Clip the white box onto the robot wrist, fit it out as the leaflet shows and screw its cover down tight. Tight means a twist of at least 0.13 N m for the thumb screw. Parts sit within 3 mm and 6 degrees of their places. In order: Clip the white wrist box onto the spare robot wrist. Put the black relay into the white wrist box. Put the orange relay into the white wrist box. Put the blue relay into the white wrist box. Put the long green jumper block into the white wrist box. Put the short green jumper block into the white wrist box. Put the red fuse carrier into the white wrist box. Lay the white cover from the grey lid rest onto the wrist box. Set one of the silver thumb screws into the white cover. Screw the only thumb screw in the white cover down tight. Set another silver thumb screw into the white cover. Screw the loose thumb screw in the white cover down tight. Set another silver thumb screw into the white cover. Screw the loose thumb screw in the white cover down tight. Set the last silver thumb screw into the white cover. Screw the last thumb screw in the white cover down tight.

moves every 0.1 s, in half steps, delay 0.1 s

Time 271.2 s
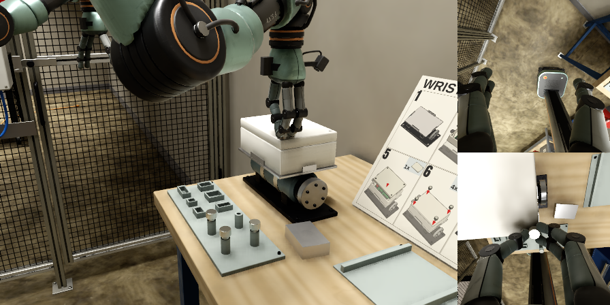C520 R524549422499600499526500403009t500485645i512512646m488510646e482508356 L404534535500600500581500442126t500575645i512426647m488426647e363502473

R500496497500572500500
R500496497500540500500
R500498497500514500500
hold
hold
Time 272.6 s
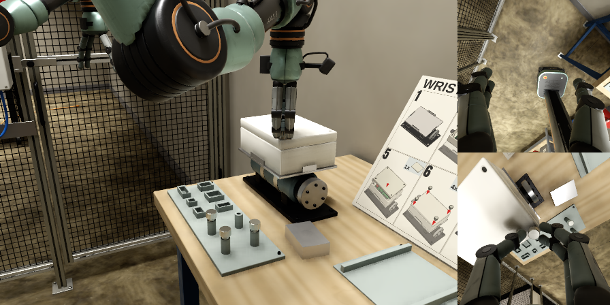C520 R524549421498600500483499401023t500478645i512518647m488518646e482508356 L404534535500600500581500442126t500575645i512426647m488426647e363502473

Rt500501500m500502500
R497498497500496500500
R497498497501470499500
R499498499501440499500
R499498499500418500500
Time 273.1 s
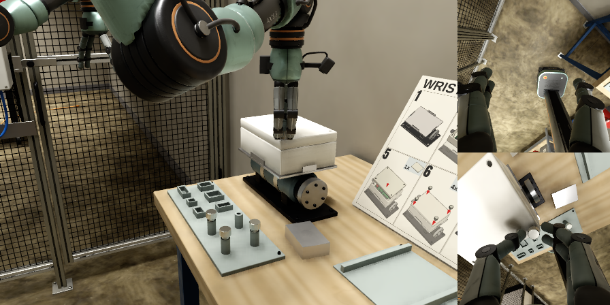C520 R524549421499600500499500400024t500479645i512520647m488521646e482508355 L404534535500600500581500442126t500575645i512426647m488426647e363502473

R499496499500404500500
R497496500500400500500
R499498499500398500500
R499498499500400500500
R499498499501398499500
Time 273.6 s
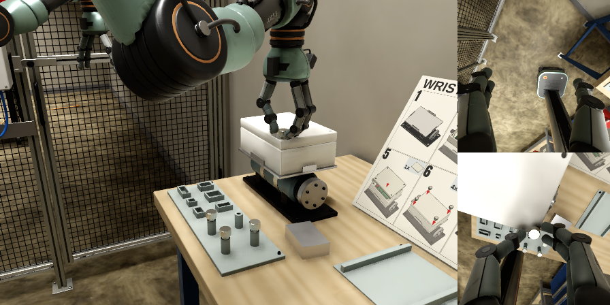C520 R524548422499600499584500446024t500479645i512520647m488520646e483507356 L404534535500600500581500442126t500575645i512426647m488426647e363502473

R499498499501398499500
R499498499500400500500
R499498499500398500500
R499498499500398500500
R499498499500398500500
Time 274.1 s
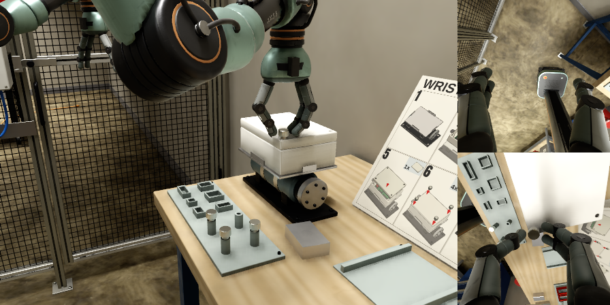C520 R524548422501600499595500530024t500479645i512520647m488520646e482508356 L404534535500600500581500442126t500575645i512426647m488426647e363502473

R499498499500398500500
R497498497500398500500
R497498497501398499500
R499498499501396499500
R499498499500398500500
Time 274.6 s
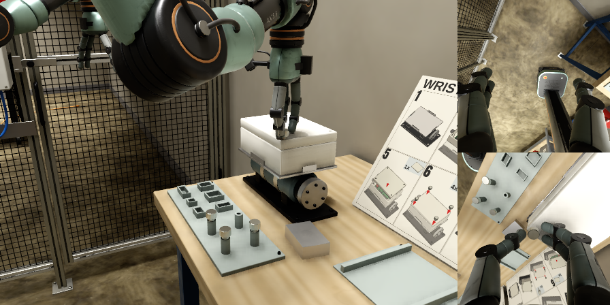C520 R524548422501600501520499598024t500479645i512520647m488520646e482507355 L404534535500600500581500442126t500575645i512426647m488426647e363502473

R499498499500398500500
R499496499500398500500
R499496499500396500500
R499498499500396500500
R497498497500398500500
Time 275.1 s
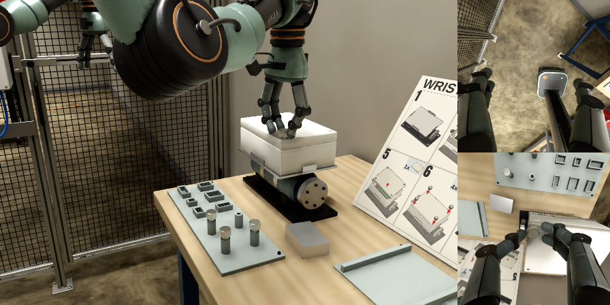C520 R524548422500600501430499571024t500479645i512520647m488520646e483507356 L404534535500600500581500442126t500575645i512426647m488426647e363502473

R497498497501398499500
R499498499501398499500
R499498499500398500500
R497498500499398499500
R497498500501402499500
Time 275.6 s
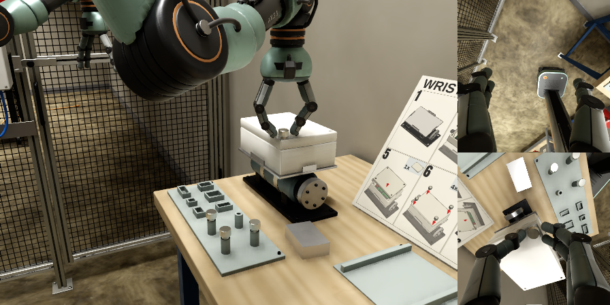C520 R524548422499600501401499483024t500479645i512520647m488520646e482508356 L404534535500600500581500442126t500575645i512426647m488426647e363502473

R497498500500410500500
R497498497500426500500
R499498499500458500500
R500498497500486500500
R499498499
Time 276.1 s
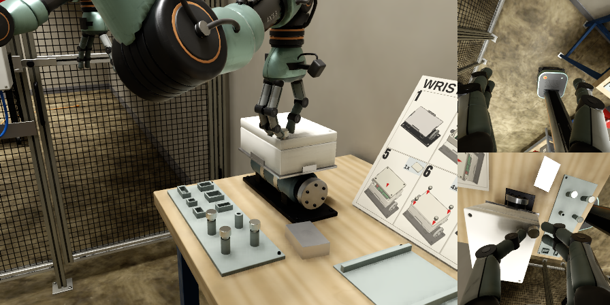C520 R524548422498600501425499434024t500479645i512520647m488520646e483507356 L404534535500600500581500442126t500575645i512426647m488426647e363502473

hold
Rt500504500i500496500m500497500
Rt500505500i500495500m500496500
Rt500505500i500495500m500496500
Rt500501500i500495500m500496500
Rt500499500i500495500m500496500
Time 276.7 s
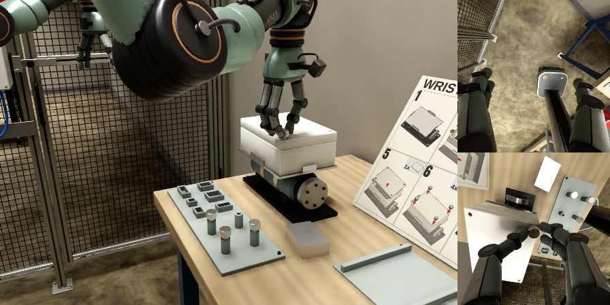C520 R524548422499600501424499434016t500483646i512515647m488517646e483508356 L404534535500600500581500442126t500575645i512426647m488426647e363502473

Ri500495500m500496500
R497498497501504499500i500500499m500496501
R499498499501522499500i500501499m500496500
R499498499500544500500m500495500
R499498499500562500500m500494500
